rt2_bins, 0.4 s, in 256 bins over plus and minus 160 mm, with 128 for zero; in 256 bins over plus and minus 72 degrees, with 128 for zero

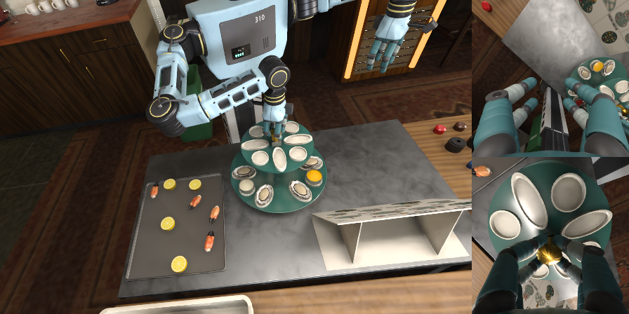R 374 -49 263, 0 0 -100, -70 72 0, 6, tips 20 -11 129, 19 12 129, -19 15 130, -19 -17 130. L 402 294 402, 0 0 -100, 44 -90 0, 41, tips 18 29 131, 19 -28 132, -19 -28 131, -19 29 131. Base. Camera 864 -310 824, -63 14 -77, 39 91 -15

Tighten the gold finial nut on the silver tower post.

0 129 128 129 128 128 120 255 128 128 128 128 128 128 128 128 128 128 128 128 128 128 128 128 128 128 162 128 128 128 128 128 128 128 128 128 128 128 128 128 128 128
